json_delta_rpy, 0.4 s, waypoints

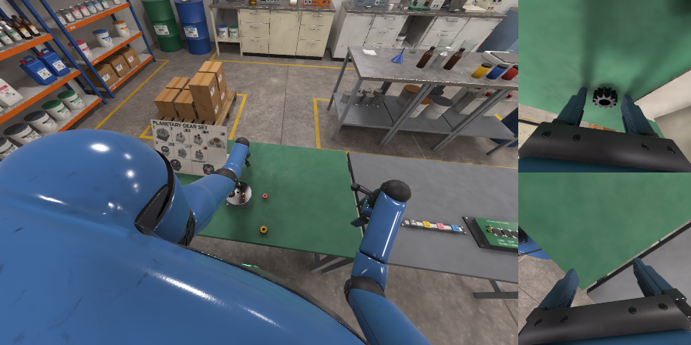R 561 -170 150, 6 6 -100, 100 -2 6, 94. L 651 513 19, 31 31 -90, -71 70 0, 60. Base. Camera 93 39 847, 50 31 -81, 53 -85 0

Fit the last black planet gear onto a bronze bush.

{"right": {"position": {"x": -0.2, "y": -0.1, "z": 0.1}}, "left": {"position": {"x": -0.2, "y": 0.0, "z": 0.1}, "grip": 0.36}, "base": {"forward": 0.1, "left": 0.0, "turn_left": 0.0}}
